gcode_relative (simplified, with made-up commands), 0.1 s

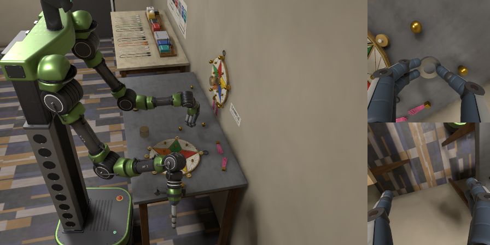R 520 -450 973, 0 0 -100, 0 100 0, 126, tips 0 -75 146, 12 74 147, -12 74 147. L 652 248 876, 1 0 -100, 63 78 0, 27, tips 0 22 145, 12 -22 146, -12 -23 146. Base. Camera 488 -1216 2110, 6 76 -64, 100 -4 4

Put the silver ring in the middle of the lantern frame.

T1 G91 G1 X-0.2 Y-0.3 Z0.0
T2 G91 G1 X-9.3 Y-19.0 Z0.7 A-0.1 B-0.4 C-0.4 S12.5
T2 M100 (thumb) 0.0 -1.0 0.0
T2 M100 (middle) 0.0 1.2 -0.1
